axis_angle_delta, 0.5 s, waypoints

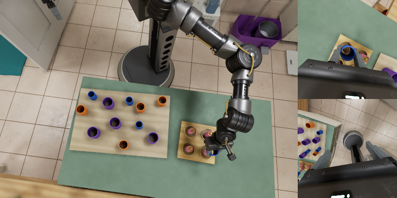R 453 59 427, 0 0 -100, 0 -100 0, 110. L 50 863 134, 13 37 -92, 94 -33 0, 37. Camera 363 748 1101, -14 -25 -96, -91 41 3

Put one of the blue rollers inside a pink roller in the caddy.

right position: 0.0 0.0 0.0
left position: 0.0 0.0 -4.2; rotation: 0.70 -0.25 -0.67 0.1; gripper: 2.8
